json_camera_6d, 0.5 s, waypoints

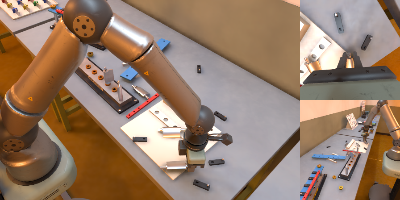R 130 206 843, 1 69 72, 2 72 -69, 20. Camera 782, -1 -70 -72
{"arm": {"position": [0.130, 0.206, 0.843], "rotation": [1.000, -0.023, 0.011, 0.024, 0.720, -0.694], "gripper": 0.020}}

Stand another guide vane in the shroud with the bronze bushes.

{"arm": {"position": [0.130, 0.210, 0.847], "rotation": [0.999, -0.031, 0.016, 0.033, 0.720, -0.693], "gripper": 0.000}}
